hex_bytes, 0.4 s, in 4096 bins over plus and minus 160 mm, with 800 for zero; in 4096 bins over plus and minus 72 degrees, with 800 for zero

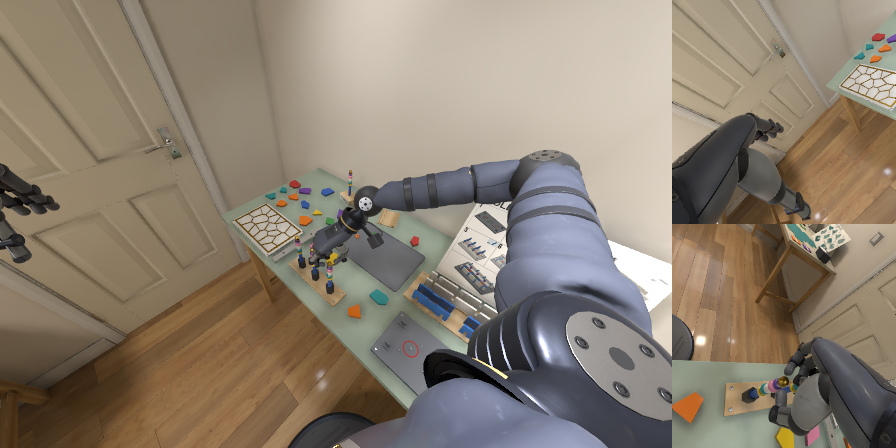R -19 520 379, 1 100 0, -97 1 -24, 12, tips 18 28 106, 17 66 108, 7 44 74, -10 40 66, -21 39 59. L -442 228 235, 0 100 0, 51 0 -86, 96, tips 15 12 123, 21 -106 124, 4 -106 125, -13 -107 122, -28 -104 102. Base. Head -31 44. Camera 667, 0 69 73, 100 0 0

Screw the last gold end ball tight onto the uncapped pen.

80D8177F57F77FB342DFE800800800800800800800800800800800800800800800800800800800800800000800800800800800800800800800800800800800800800800800800800800
